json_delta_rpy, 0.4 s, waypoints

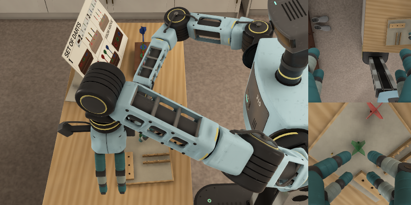R 463 -99 82, 0 0 -100, -75 66 0, 23, tips 18 -20 131, 19 19 131, -19 19 131, -19 -19 131. L 502 269 525, 0 0 -100, 0 -100 0, 112, tips 19 66 131, 19 -66 131, -19 -66 131, -19 66 131. Base. Camera 423 666 1194, -1 -63 -78, -100 3 -1

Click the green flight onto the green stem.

{"right": {"position": {"x": 2.6, "y": -3.2, "z": -35.6}, "rotation": {"roll": -0.4, "pitch": -0.3, "yaw": -0.5}, "thumb": {"thumb_x": 0.0, "thumb_y": 0.1, "thumb_z": 0.0}, "index": {"index_x": 0.0, "index_y": 0.1, "index_z": -0.1}, "middle": {"middle_x": 0.0, "middle_y": -0.3, "middle_z": -0.1}, "ring": {"ring_x": 0.0, "ring_y": 0.0, "ring_z": -0.5}}, "left": {"position": {"x": 0.1, "y": 0.1, "z": -0.1}}, "base": {"forward": -0.1, "left": 0.0, "turn_left": 0.0}}
